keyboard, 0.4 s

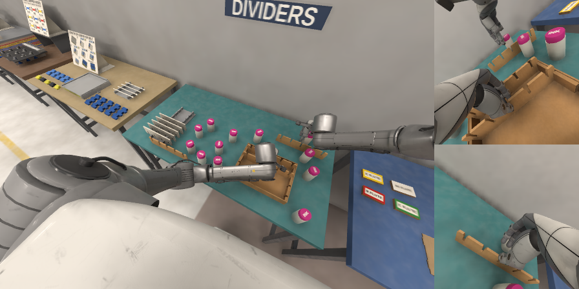R 477 629 516, 0 100 0, 52 0 85, 21, tips 15 32 134, 26 69 136, 7 69 136, -11 44 71. L 265 676 375, 1 100 -3, -60 -2 -80, 4, tips 17 -42 135, 24 -63 135, 6 -61 134, -11 -43 71. Base. Camera 734, 0 81 59, 100 0 0

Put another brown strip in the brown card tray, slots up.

R> a6 f9 w3 L> d1 r13 z14 thumb -1 8 0 index 1 -4 0 middle 0 -8 1
